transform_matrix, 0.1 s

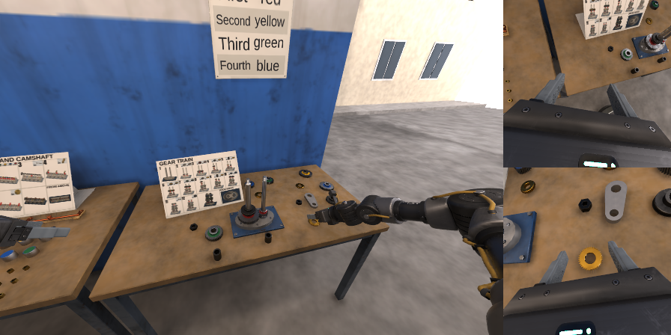R 662 -449 839, 70 12 -71, 17 -99 0, 75. L 509 412 1116, 59 -26 -77, -40 -92 0, 80. Base. Head -11 30. Camera 139 -18 1448, 85 -17 -50, -20 -98 0
right matrix: 0.696 0.168 0.698 0.662 0.118 -0.986 0.120 -0.449 0.708 -0.001 -0.706 0.839; gripper: 0.075
left matrix: 0.703 -0.401 0.587 0.509 -0.307 -0.916 -0.258 0.412 0.641 0.002 -0.768 1.116; gripper: 0.080
base: 0.000 0.000 0.000
head: -0.199 0.522

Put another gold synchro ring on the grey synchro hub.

right matrix: 0.695 0.169 0.699 0.662 0.119 -0.986 0.120 -0.449 0.709 0.000 -0.705 0.829
left matrix: 0.703 -0.401 0.587 0.509 -0.307 -0.916 -0.258 0.412 0.641 0.002 -0.767 1.116
